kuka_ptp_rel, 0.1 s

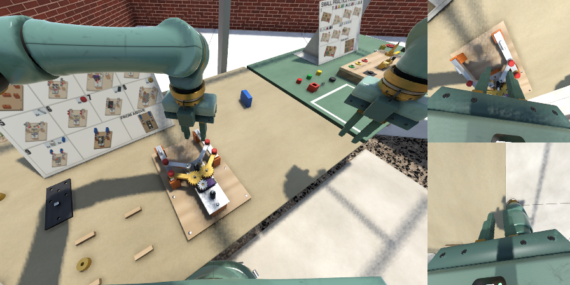R joints 131 72 -108 120 -116 116 -122, 423 -341 151, 0 0 -100, -76 -65 0, 19. L joints 114 21 -96 104 133 -102 103, 460 42 116, 0 -1 -100, -19 -98 1, 34. Torso joints 243. Base. Camera 183 -3 431, 62 -1 -78, -2 -100 0

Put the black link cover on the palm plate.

L: PTP_REL {A1 1.22, A2 4.01, A3 -0.99, A4 4.09, A5 0.02, A6 0.30, A7 2.29}
L: GRIP(39.6)
